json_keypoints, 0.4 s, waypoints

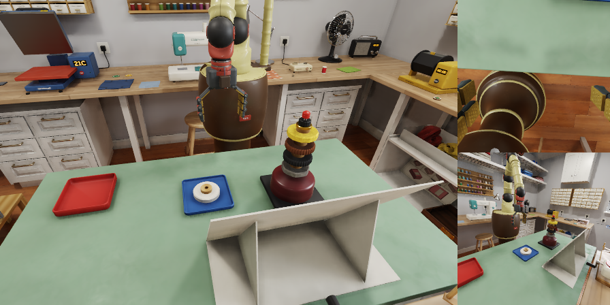R 459 -198 162, 0 0 -100, 0 -100 0, 132. Base. Camera 1197 -415 547, -78 26 -57, 31 95 0
{"arm": {"points": [458.9, -198.2, 282.3, 458.6, -122.1, 162.4, 458.6, -274.0, 162.2]}, "base": [0.0, 0.0, 0.000]}

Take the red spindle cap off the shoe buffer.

{"arm": {"points": [458.7, -198.3, 282.5, 458.4, -122.2, 162.6, 458.4, -274.2, 162.5]}, "base": [36.7, -61.8, 0.024]}
